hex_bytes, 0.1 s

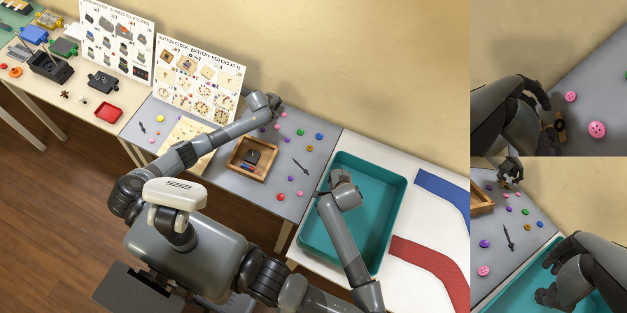R 305 1137 439, 0 100 0, 24 0 97, 32, tips 17 23 123, 26 71 125, 6 71 124, -15 72 121. L 116 1247 840, 0 100 0, -55 0 -84, 14, tips 17 -25 107, 26 -67 108, 6 -44 74, -13 -41 66. Base. Camera 1283, -3 89 45, 100 4 0

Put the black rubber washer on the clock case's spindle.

800800800800800800AB38008008008008008008008008008008008007FE7F983E800800800D51800800800800800800800800800800800800800800800
